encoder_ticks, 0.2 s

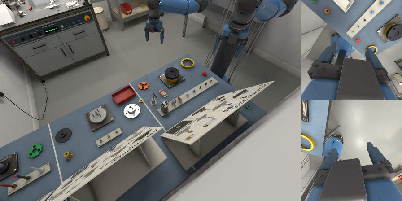R joints 45 14 94 0 -108 -45, 388 -525 132, 0 0 -100, 0 -100 0, 94. L joints -35 34 79 0 -114 35, 523 -93 228, 0 0 -100, 0 -100 0, 94. Torso joints 820. Base. Camera 1197 -186 680, -51 -26 -82, -38 92 -5
2563,2207,3119,2048,817,1534,94,1651,2440,2953,2048,752,2445,94,820,0,0,2048

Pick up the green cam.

2564,2209,3116,2049,818,1532,94,1649,2441,2951,2047,752,2447,94,820,25,30,2000
